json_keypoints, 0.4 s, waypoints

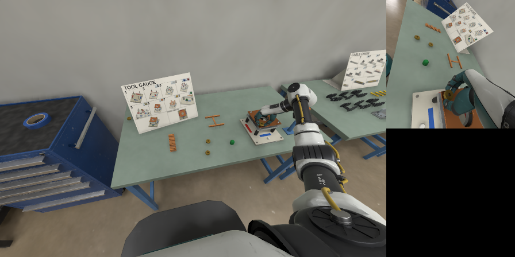R 491 -514 964, 0 0 -100, 60 80 0, 20, tips 15 28 124, 24 63 126, 6 63 125, -10 40 63, -21 39 57. Base. Head -12 48. Camera 74 -23 1502, 65 -14 -75, -21 -98 0
{"arm": {"points": [491.2, -514.1, 1084.3, 478.9, -530.1, 964.3, 503.0, -498.3, 964.3], "thumb": [14.7, 28.5, 124.4], "index": [24.3, 63.4, 125.7], "middle": [6.4, 63.2, 124.9], "ring": [-9.9, 39.9, 63.3], "little": [-20.9, 39.0, 57.0]}, "base": [0.0, 0.0, 0.000], "head": [-0.210, 0.838]}

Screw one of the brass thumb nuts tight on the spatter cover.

{"arm": {"points": [489.9, -513.3, 1084.3, 477.8, -517.0, 964.4, 501.6, -510.3, 964.3], "thumb": [16.6, 49.4, 117.5], "index": [22.1, 52.9, 122.5], "middle": [6.1, 54.1, 121.3], "ring": [-9.8, 40.4, 58.5], "little": [-20.7, 39.6, 53.4]}, "base": [0.1, 0.0, 0.000]}
